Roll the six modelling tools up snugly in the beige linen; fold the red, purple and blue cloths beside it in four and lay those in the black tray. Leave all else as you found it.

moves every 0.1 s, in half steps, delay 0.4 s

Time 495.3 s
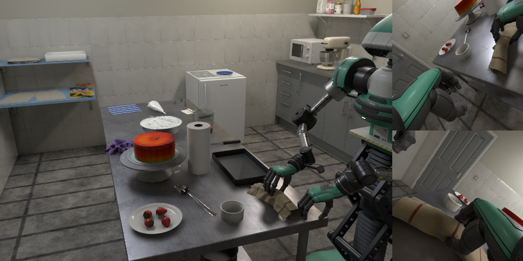C520 R575675553454585475425448459025t515513624i522554627m504553627r488559621l472549609e633633658 L595662495487599503595514473036t515479624i521428625m504427625r488428622l472425609e707624489

hold
hold
hold
hold
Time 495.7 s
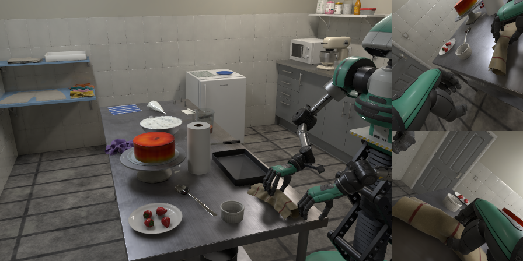C520 R575675553454585475425448459024t515513624i522553626m504552627r488559621l472549609e633633658 L595662495487599503595514473036t515479624i521428625m504427625r488428622l472425609e707624489

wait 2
Rt500507500i499493498m500496499l500501500
Rt499494500i500501500m499501500
Ri500501500m499501500
Rm500501500l500501500
Rt499495500i500501501l500501500
Ri500501500
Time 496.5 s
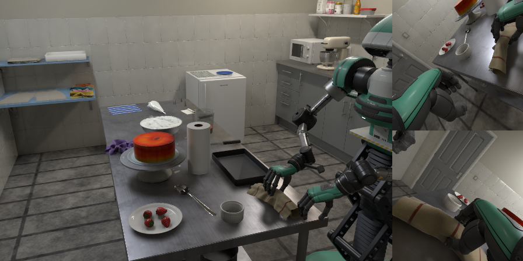C520 R575675553454585475425448459026t515512625i522553626m504552627r488559621l472549609e633633658 L595662495487599503595514473036t515479624i521428625m504427625r488428622l472425609e707624489

Rt499497500i499501500l500501500
Rt499497500i499501500l500501500
hold
Rt499498500m500497499l500501500
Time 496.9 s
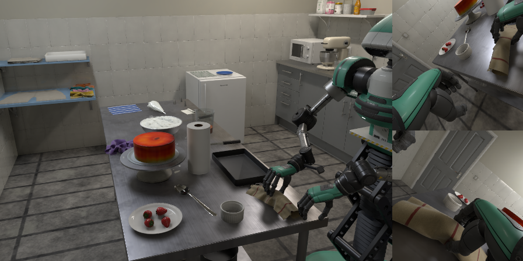C520 R575675553454586475425448459038t514504625i522557627m504556628r488559621l472550609e633633658 L595662495487599503595514473036t515479624i521428625m504427625r488428622l472425609e707624489

Rm500498499l500501500
Rm500499499
Rl500501500
Rl500501500
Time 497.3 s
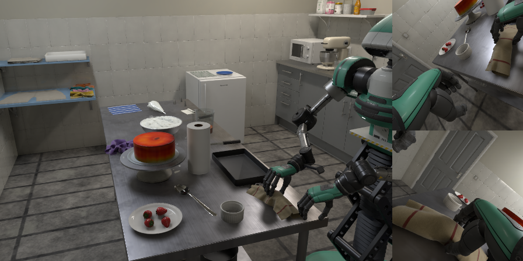C520 R575676553454586475425448459042t514501624i521559627m504557628r488559621l472551609e633633658 L595662494487599503595514473036t515479624i521428625m504427625r488428622l472425609e707624489

Rm500499500
Ri499500500m499500500l500501500
Rl500501500
hold
